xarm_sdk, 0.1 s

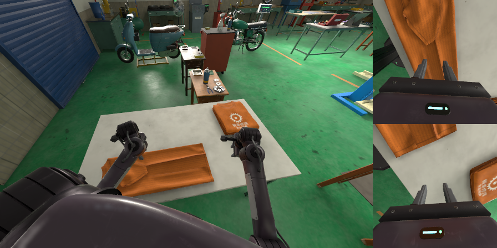R 535 -98 186, 20 5 -98, 95 23 21, 41. L 345 354 201, 3 1 -100, 97 23 3, 40. Base. Head 20 49. Camera 130 29 801, 62 23 -76, 34 -94 0
right.set_servo_cartesian([534.7, -97.6, 186.4, 168.0, 0.0, 103.8])
right.set_gripper_position(319)
left.set_servo_cartesian([344.7, 354.4, 201.2, 178.0, 0.2, 103.5])
left.set_gripper_position(312)
base.move(0.0, 0.0, 0.0)
head.move(20.1, 48.8)

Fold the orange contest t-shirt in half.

right.set_servo_cartesian([533.3, -97.9, 187.1, 168.0, 0.0, 103.8])
left.set_servo_cartesian([343.2, 354.2, 201.9, 177.9, 0.2, 103.5])
base.move(11.2, 4.9, -4.8)
